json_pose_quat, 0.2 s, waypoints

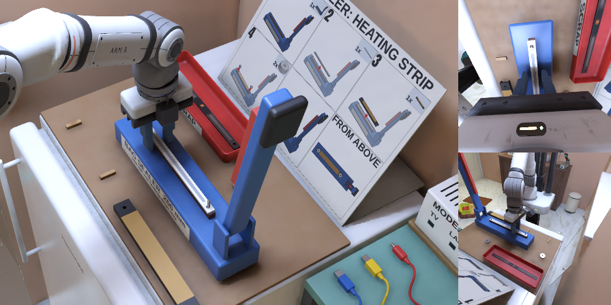R 605 136 86, 0 0 -100, 99 -15 0, 28. Base. Camera 73 -575 1077, 46 46 -76, 75 -66 6
{"arm": {"position": [0.605, 0.136, 0.086], "rotation": [0.000, 0.760, 0.650, 0.000], "gripper": 0.028}, "base": [0.000, 0.000, 0.000]}

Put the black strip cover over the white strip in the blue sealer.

{"arm": {"position": [0.605, 0.135, 0.100], "rotation": [-0.001, 0.758, 0.652, 0.000], "gripper": 0.044}}
